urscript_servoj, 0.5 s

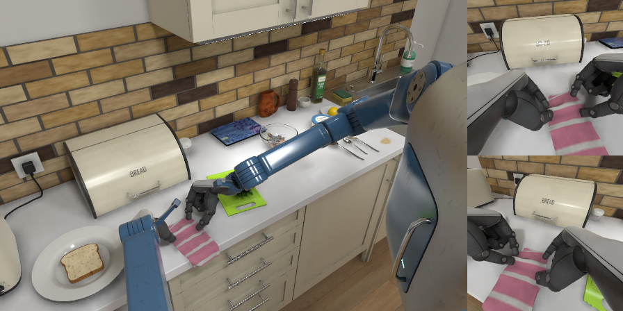R joints 12 57 -41 117 9 -59 109, 662 -330 931, 31 38 -87, 76 -65 -1, 22, tips 21 36 177, 22 97 178, 9 62 105, -14 57 94, -30 56 85. L joints 57 8 -80 69 66 -39 33, 727 -250 929, -31 -39 -87, -83 55 5, 0, tips 23 -52 175, 23 -81 176, 9 -62 102, -14 -58 91, -31 -56 82. Torso joints 568. Camera 370 439 1765, 16 -80 -58, -98 -19 -2
servoj([0.2049, 1.0014, -0.7142, 2.0421, 0.1491, -1.0270, 1.9029]) # right
rq_move(214) # right
set_thumb([0.021, 0.036, 0.177]) # right
set_index([0.022, 0.097, 0.178]) # right
set_middle([0.009, 0.062, 0.105]) # right
set_ring([-0.014, 0.057, 0.094]) # right
set_little([-0.030, 0.056, 0.085]) # right
servoj([0.9918, 0.1407, -1.3959, 1.2025, 1.1582, -0.6859, 0.5704]) # left
rq_move(255) # left
set_thumb([0.023, -0.052, 0.175]) # left
set_index([0.023, -0.081, 0.176]) # left
set_middle([0.009, -0.062, 0.102]) # left
set_ring([-0.014, -0.058, 0.091]) # left
set_little([-0.031, -0.056, 0.082]) # left
set_torso([0.568])

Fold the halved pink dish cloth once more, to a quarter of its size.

servoj([0.2058, 0.9999, -0.7177, 2.0370, 0.1511, -1.0289, 1.8981]) # right
rq_move(209) # right
set_thumb([0.017, 0.033, 0.177]) # right
set_index([0.021, 0.097, 0.178]) # right
set_little([-0.030, 0.056, 0.084]) # right
servoj([0.9913, 0.1289, -1.3922, 1.1684, 1.2270, -0.6886, 0.4694]) # left
rq_move(219) # left
set_thumb([0.021, -0.037, 0.176]) # left
set_index([0.021, -0.097, 0.178]) # left
set_middle([0.009, -0.062, 0.105]) # left
set_ring([-0.014, -0.058, 0.093]) # left
set_little([-0.030, -0.056, 0.084]) # left
